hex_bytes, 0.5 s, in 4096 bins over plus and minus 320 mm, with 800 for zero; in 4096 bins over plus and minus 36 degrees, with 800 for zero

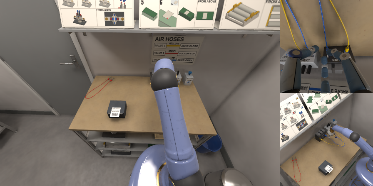R 199 585 670, 13 92 36, -77 -13 63, 24, tips 0 -32 147, 7 4 147, -20 4 149. Base. Camera 695, 0 73 68, 100 0 0

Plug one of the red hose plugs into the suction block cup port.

800800800800800800D53800800800800800800800800800815927800
